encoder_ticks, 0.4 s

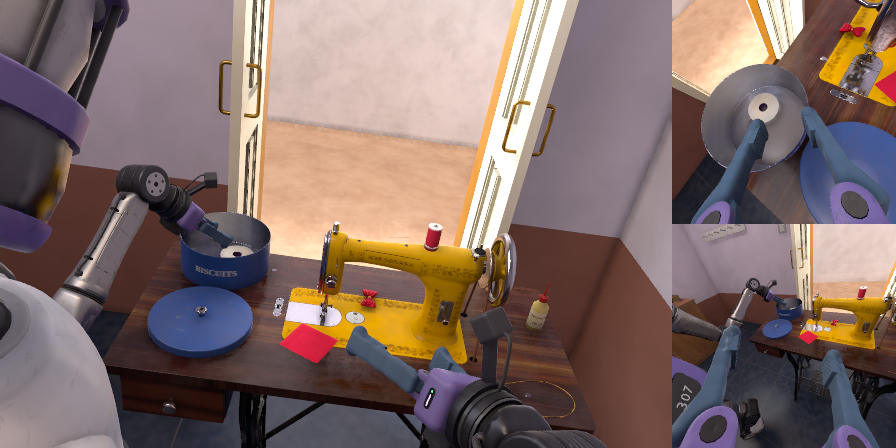R joints 29 23 -3 131 -94 81 8, 409 -104 347, 26 93 -25, 85 -35 -40, 100. L joints 22 19 29 99 28 -86 155, 561 507 132, 72 -2 -69, -3 -100 0, 44. Torso joints 205. Camera 13 -374 753, 62 62 -49, 75 -66 12
2377,2306,2012,3537,973,2974,2139,100,2294,2260,2378,3176,2369,1072,3809,44,205

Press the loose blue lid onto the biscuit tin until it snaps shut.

2377,2306,2012,3537,972,2974,2140,100,2148,2125,2425,3381,2352,1072,3792,44,205
